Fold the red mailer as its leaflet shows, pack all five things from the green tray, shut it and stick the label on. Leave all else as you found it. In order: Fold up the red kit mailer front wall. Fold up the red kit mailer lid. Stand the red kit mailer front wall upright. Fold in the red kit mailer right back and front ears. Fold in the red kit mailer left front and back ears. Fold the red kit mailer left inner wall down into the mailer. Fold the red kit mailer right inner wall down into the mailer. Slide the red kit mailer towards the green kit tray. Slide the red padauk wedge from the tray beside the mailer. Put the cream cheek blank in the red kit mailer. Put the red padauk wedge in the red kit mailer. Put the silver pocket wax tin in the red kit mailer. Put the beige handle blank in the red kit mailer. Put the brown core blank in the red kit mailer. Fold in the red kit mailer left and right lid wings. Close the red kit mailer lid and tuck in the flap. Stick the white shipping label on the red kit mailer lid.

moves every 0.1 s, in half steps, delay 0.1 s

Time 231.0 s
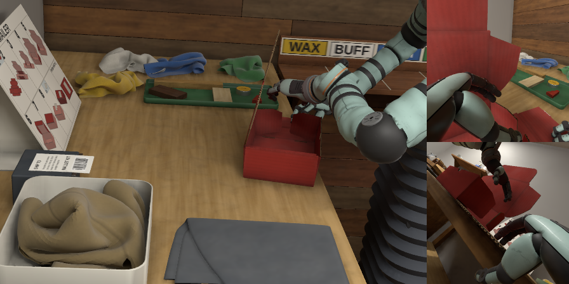C524 R574666661447568449450426454053t513507605i517572606m503572605e659609718 L559635626507568573597514479058t512496605i518425605m504426605e585610514

L505502514
R502500501m501498501 L508504526e495506526
R502502501 L509504534
Ri501498500 L511506538
R501504498m500497500 L511508538
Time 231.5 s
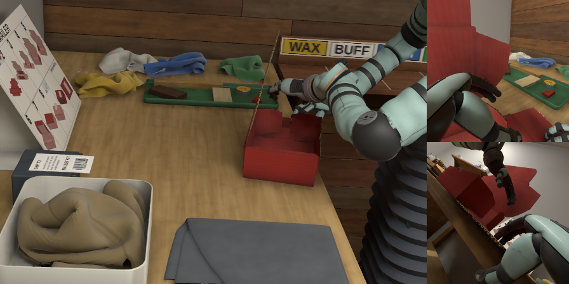C524 R574666661447568449450426454053t513507605i517572606m504573605e659609718 L560636631507568573597513479058t512496605i518425605m504426605e585612520

Rm500496500 L508514533
L506524525
Ri500496500 L505526516
Rm500495500 L502520507e503506510
L501510498
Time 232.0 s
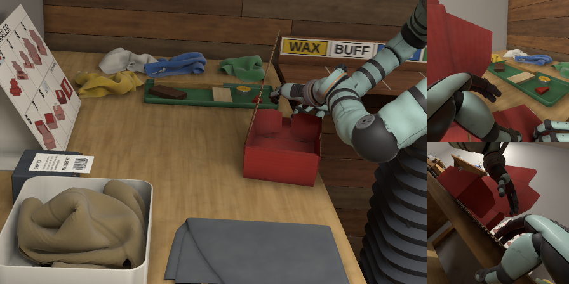C524 R574666661446567449450426455053t513507605i518573605m504573605e659610718 L562643640507568573597513479058t512496605i518425605m504426605e587617528

Ri499496500 L499504492
Rm499494500 L498502489
L496502485
L497502480
Ri500496500 L498502479
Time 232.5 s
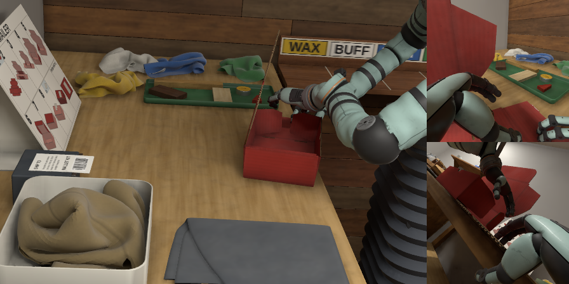C524 R574666661446567449450426455053t513507605i517572605m503573605e659610718 L561645638507568573597514479058t512496605i518425605m504426605e587617527

Rm500494500 L499500482
Ri500495500 L499500482
Rm500493500 L498498479
L498498479m499499500
Rm500493499 L499498482
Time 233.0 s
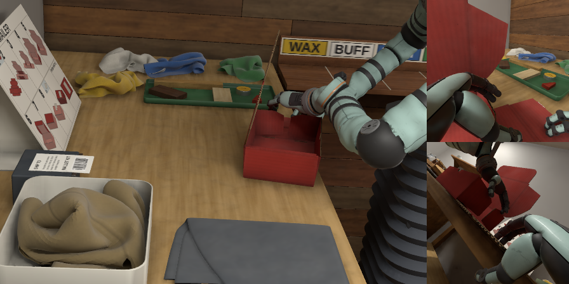C524 R574666661446567449451426455053t513507605i517572605m503573605e658610718 L561645632507568573597514479058t513496605i518425605m504426605e588616522

L498498486
Rm500493499 L499498492
hold
Ri501495500 L500498497m499500501
hold
